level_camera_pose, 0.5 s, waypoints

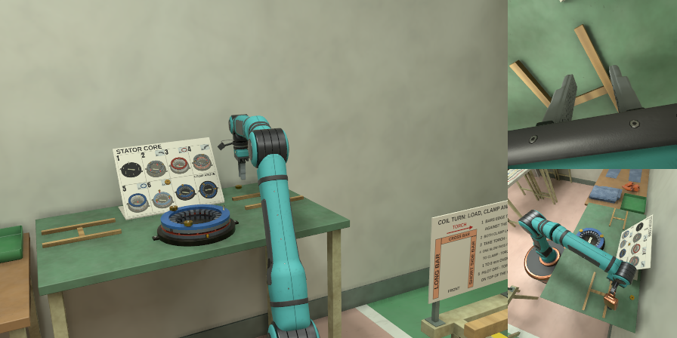R -76 534 2051, -1 100 -1, -19 1 98, 42. Base. Camera 641, -1 24 97, 100 5 0
R481634763499600499481501598042 B500500500

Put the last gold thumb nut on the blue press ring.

R477643798500600500462500592042
